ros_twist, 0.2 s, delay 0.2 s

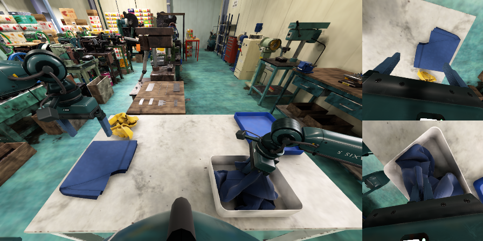R 357 -245 165, 6 15 -99, 94 -35 0, 6. L 402 301 312, 0 0 -100, 0 100 0, 110. Base. Head 0 39. Camera 115 0 595, 78 0 -63, 0 -100 0

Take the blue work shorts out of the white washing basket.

right_twist: {linear: {x: 0.000, y: -0.007, z: 0.190}, angular: {x: 0.22, y: -0.09, z: 0.00}}
right_gripper: {position: 0.005}
left_twist: {linear: {x: 0.000, y: 0.000, z: 0.000}, angular: {x: 0.00, y: 0.00, z: 0.00}}
left_gripper: {position: 0.110}
cmd_vel: {linear: {x: 0.000, y: 0.000}, angular: {z: 0.00}}
head: {pan: 0.00, tilt: 0.00}
